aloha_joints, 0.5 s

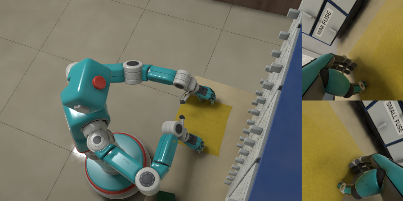R joints 104 68 -94 118 52 -89 92, 391 -249 10, 1 0 -100, 76 -65 0, 30, tips 10 11 82, 14 51 83, 2 52 82, -8 51 80, -18 53 72. L joints 87 -10 -57 42 50 -52 3, 510 -108 13, 15 -12 -98, -74 64 -19, 28, tips 10 -13 82, 14 -51 83, 3 -51 83, -8 -51 80, -18 -53 72. Torso joints 155. Camera 230 -579 1268, 5 41 -91, 92 -37 -12
[1.518, -0.173, -0.998, 0.725, 0.880, -0.915, 0.056, 0.44, 0.010, -0.013, 0.082, 0.014, -0.051, 0.083, 0.003, -0.051, 0.083, -0.008, -0.051, 0.080, -0.018, -0.053, 0.072, 1.815, 1.180, -1.638, 2.061, 0.914, -1.548, 1.608, 0.48, 0.010, 0.011, 0.082, 0.014, 0.051, 0.083, 0.002, 0.052, 0.082, -0.008, 0.051, 0.080, -0.018, 0.053, 0.072, 0.155]

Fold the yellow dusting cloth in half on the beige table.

[1.607, -0.131, -1.175, 0.747, 1.074, -1.072, 0.106, 0.52, 0.011, -0.007, 0.082, 0.014, -0.051, 0.083, 0.003, -0.051, 0.082, -0.008, -0.051, 0.080, -0.018, -0.053, 0.072, 1.808, 1.182, -1.642, 2.198, 0.912, -1.626, 1.719, 0.50, 0.011, 0.009, 0.082, 0.014, 0.051, 0.083, 0.003, 0.051, 0.083, -0.008, 0.051, 0.080, -0.018, 0.053, 0.072, 0.155]
